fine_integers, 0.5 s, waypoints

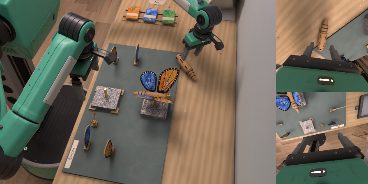R 428 -261 280, 0 0 -100, 0 -100 0, 110. L 705 114 88, -21 0 -98, -71 -69 15, 57. Camera 738 -798 1015, -17 58 -80, 97 26 -1
42785,-26122,28012,-31402,-1,31,11000,70542,11366,8816,28010,-11936,-2897,5703

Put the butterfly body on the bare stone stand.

42775,-26119,28014,-31410,-1,15,11000,69194,11273,2540,27937,-11922,-2781,5703
